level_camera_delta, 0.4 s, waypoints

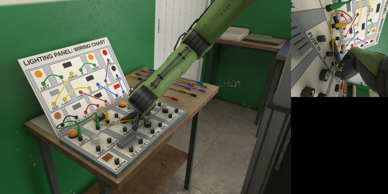R 7 467 752, 49 70 52, -73 0 69, 1, tips 15 35 124, 16 57 126, 6 44 69, -10 40 61. Camera 1332, 0 47 88, 100 -1 0

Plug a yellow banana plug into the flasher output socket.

R501481499500492498499t501510497i502489496m500500495r500502495
